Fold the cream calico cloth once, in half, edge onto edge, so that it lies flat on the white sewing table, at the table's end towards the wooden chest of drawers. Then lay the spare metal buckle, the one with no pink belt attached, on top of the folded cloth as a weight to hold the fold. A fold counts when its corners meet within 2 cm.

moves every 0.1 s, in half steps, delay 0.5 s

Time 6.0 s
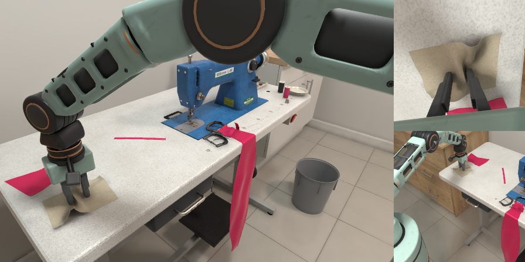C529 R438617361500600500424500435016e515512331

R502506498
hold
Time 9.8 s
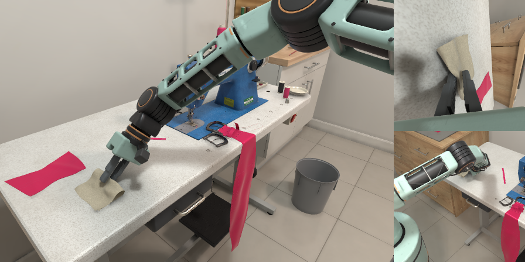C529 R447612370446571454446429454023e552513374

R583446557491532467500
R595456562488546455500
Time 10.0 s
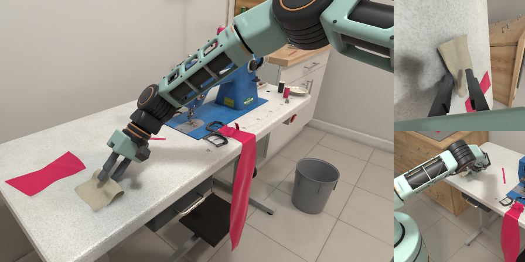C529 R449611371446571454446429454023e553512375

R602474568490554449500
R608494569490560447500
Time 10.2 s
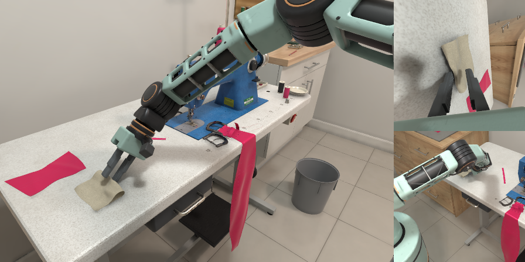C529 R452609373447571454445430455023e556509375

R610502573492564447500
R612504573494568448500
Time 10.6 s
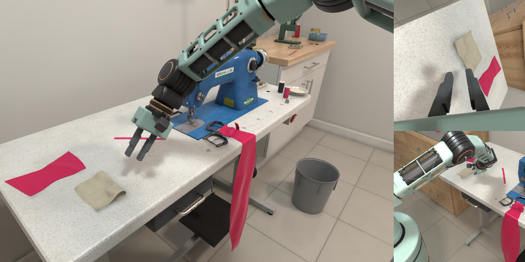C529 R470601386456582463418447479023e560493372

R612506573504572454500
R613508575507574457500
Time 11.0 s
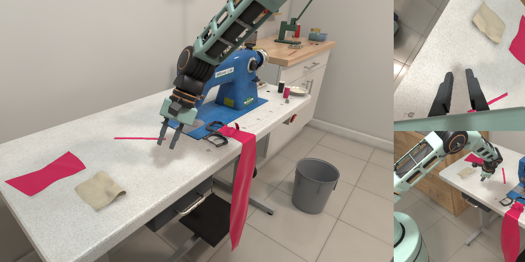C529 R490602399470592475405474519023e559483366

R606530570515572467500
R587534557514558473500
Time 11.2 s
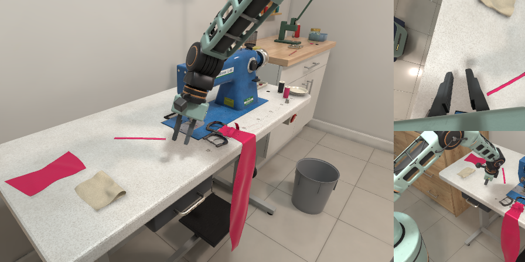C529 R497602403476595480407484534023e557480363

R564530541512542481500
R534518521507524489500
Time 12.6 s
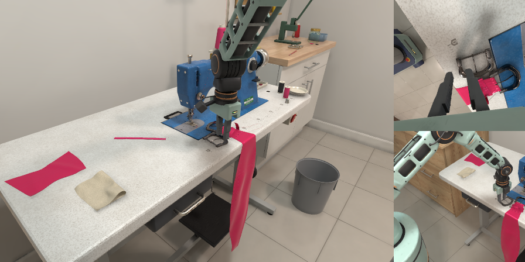C529 R524610422500600500445500584023e548483359

R500516500
R500508500
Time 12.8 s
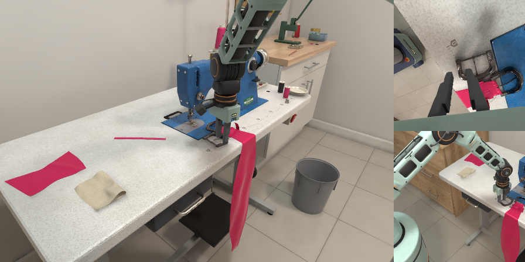C529 R524613422500600500445500583020e548485359

hold
R500504500500500500480
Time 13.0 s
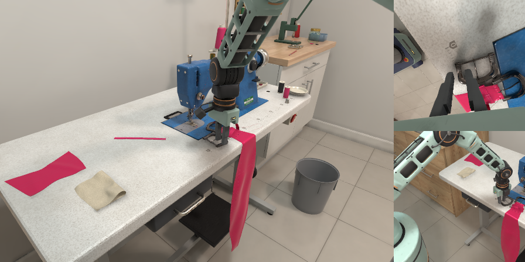C529 R524616422500600500445500583020e547487361

hold
hold
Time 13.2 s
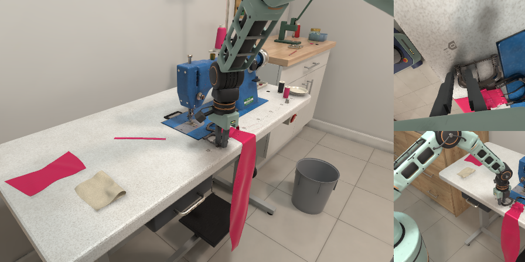C529 R524617422500600500445500583020e548488362

hold
hold
hold
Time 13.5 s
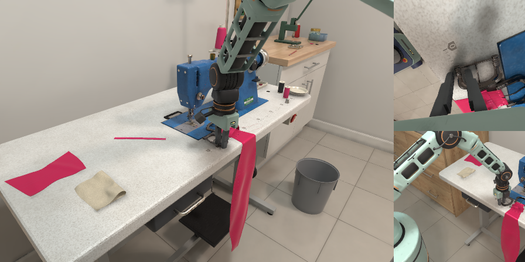C529 R524618422500600500445500583020e548488362

hold
hold
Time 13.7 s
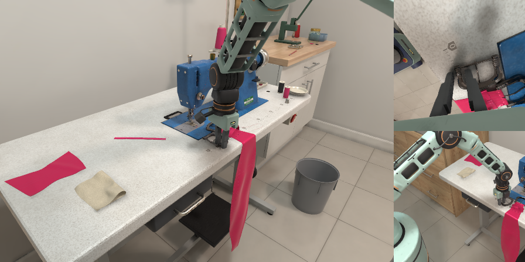C529 R524618422500600500445500583014e548489362

R500484498
R496468494
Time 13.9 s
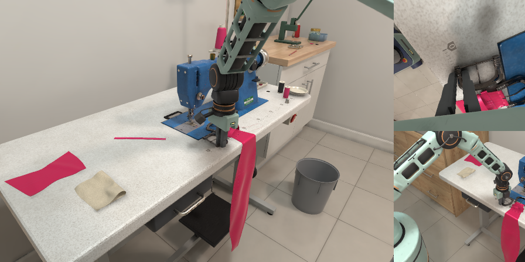C529 R524618422500600500445500583010e548489362

R483446485
R465436471500498500500
R438446449500496500500
R414462429500494500500
R397484414
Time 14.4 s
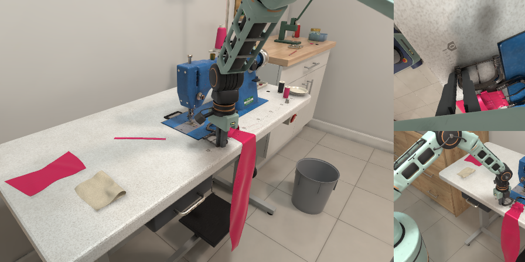C529 R524617422500600500445500583010e548487361

R390490409500494500500
R390492407
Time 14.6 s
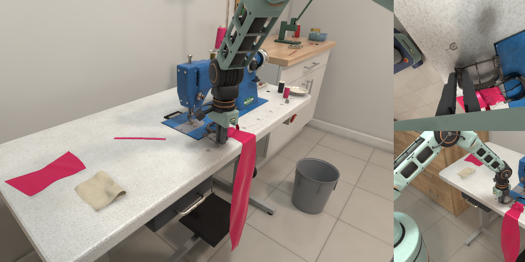C529 R521611420500600500444500583010e547483358

R386494407500494500500
R386494405500494500500
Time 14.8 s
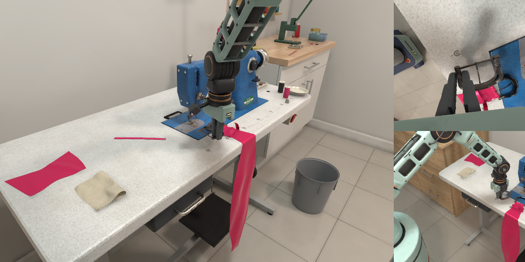C529 R514607414500600500443500582010e544480353

R386496405500494500500
R384494403500494502500
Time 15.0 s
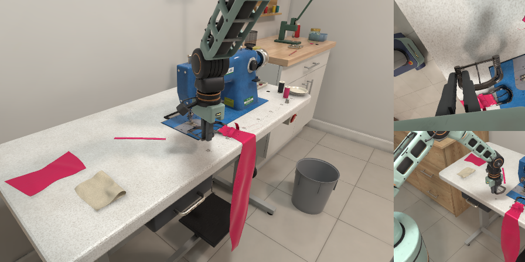C529 R505606406500600500442500581010e539480347

R386494405500494502500
R388496407500494500500
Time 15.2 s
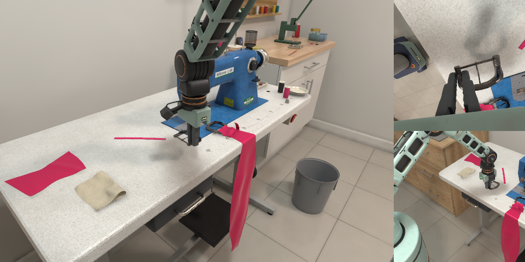C529 R497605400500600500441500581010e534480342

R392502411500494500500
R401514418500494500500
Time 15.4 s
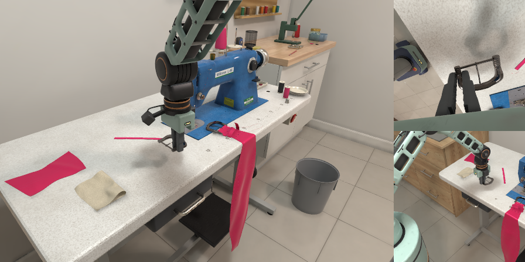C529 R485605390500600500439500579010e530481336

R416528429
R440540451
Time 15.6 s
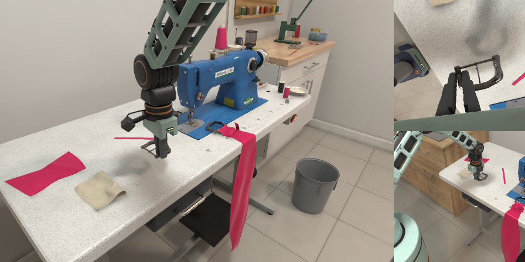C529 R477605383500600500438500578010e525483330

R461548467500498502500
R483548485
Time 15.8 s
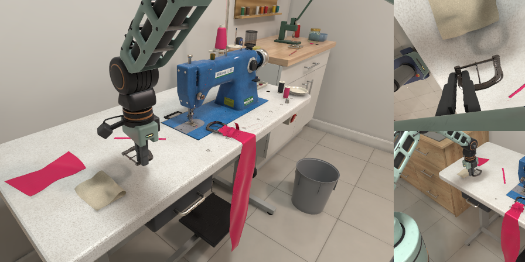C529 R467604375500600500436500577010e521486325

R493542493
R498528498
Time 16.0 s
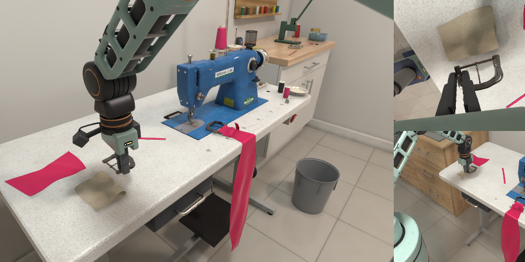C529 R458606368500600500435500576010e518491321

R500520500
R500508502500500500500
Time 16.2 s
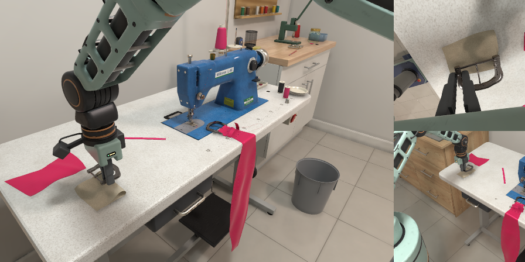C529 R452611363500600500435500576010e515495320

hold
hold
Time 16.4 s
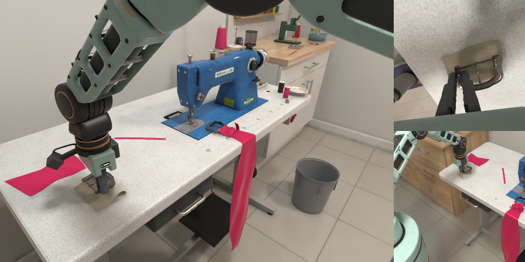C529 R451614362500600500434500575010e514498320

hold
hold
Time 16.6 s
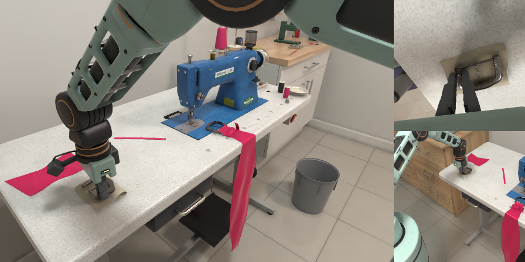C529 R451617362500600500434500575010e514500320

R502500500500500500510
R502500498500500500506
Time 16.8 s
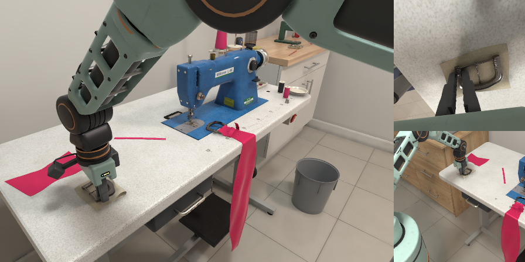C529 R451618362500600500434500575010e514500320

hold
hold
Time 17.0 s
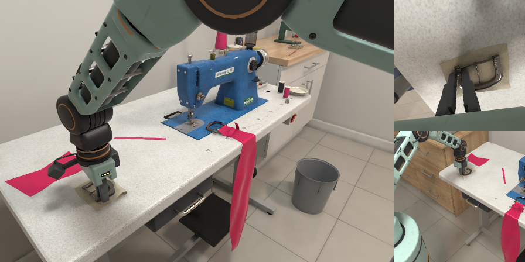C529 R451618362500600500434500575010e514500320

R500498500
R500502500
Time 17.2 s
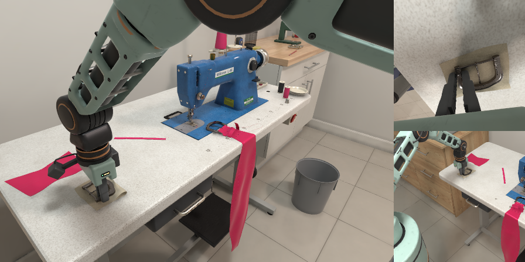C529 R451618362500600500434500575010e514500320

R498498500500500500508
R498492500
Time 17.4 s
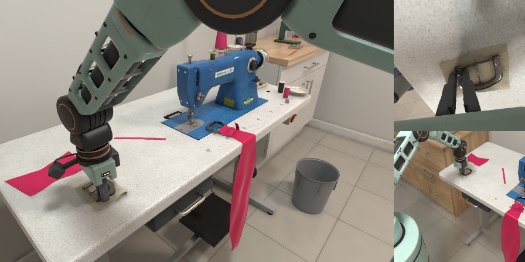C529 R452618362500600500434500575010e514500320

R500480500
R502464500
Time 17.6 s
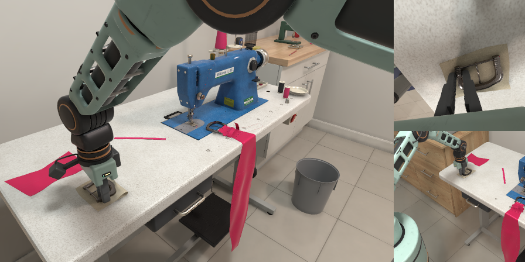C529 R452617362500600500434500575016e514500320

R502442500500500500540
R502418500500500500540
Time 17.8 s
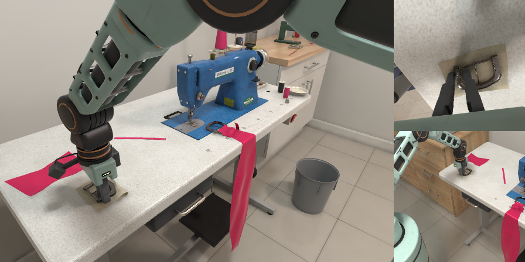C529 R451617362500600500434500575015e514500320

R500400500500500500540
R500390500500500500518
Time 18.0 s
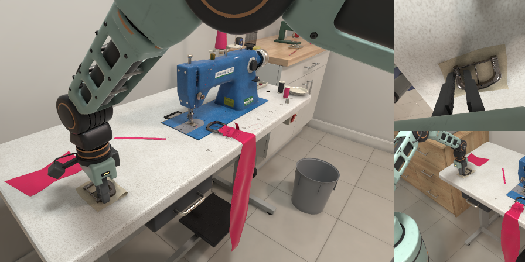C529 R451616362500600500434500575023e514499320

R500396500
R502412500
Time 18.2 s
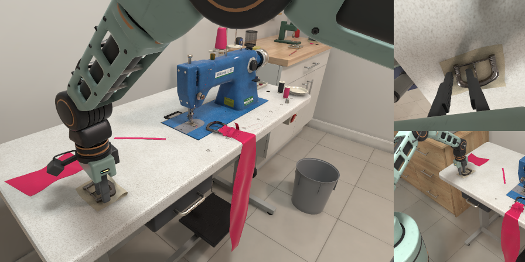C529 R451612362500600500434500575037e515496320

R502440500
R500468500
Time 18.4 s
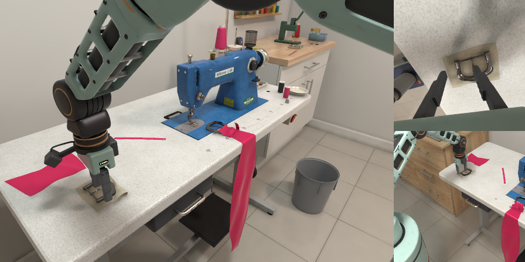C529 R451604362500600500434500575063e517491318

hold
hold
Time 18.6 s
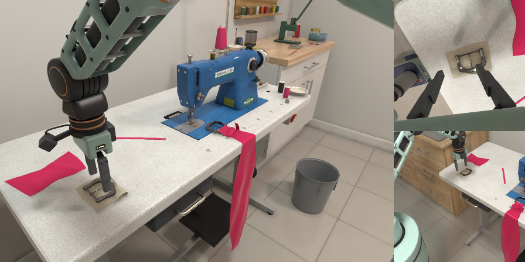C529 R451597362500600500434499575063e519485317

hold
hold
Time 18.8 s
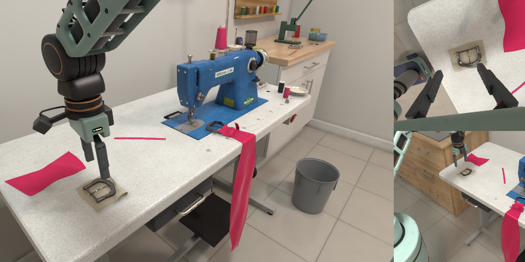C529 R451588362500600500434499575080e521482316

hold
hold
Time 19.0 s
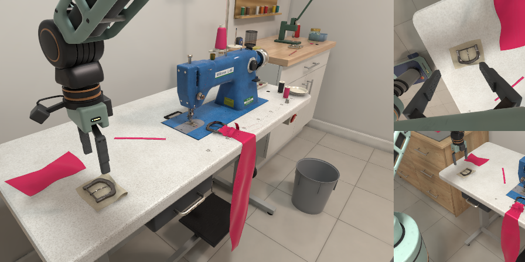C529 R451587362500600500434500575080e521481316

hold
hold
